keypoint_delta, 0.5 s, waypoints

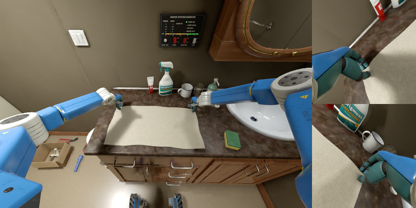R 257 616 549, 0 100 0, 4 0 100, 12, tips 15 33 124, 21 62 125, 4 58 126. L -254 617 571, 1 100 0, -4 0 -100, 14, tips 15 -33 124, 21 -62 125, 4 -61 125. Base. Head 0 46. Camera 1452, 0 72 70, 100 0 0

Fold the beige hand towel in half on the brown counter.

R500505494500499512499499487t501506500i500493500m500490500 L499505493501499512500500489t500495501i500507500m500508500 B500500500
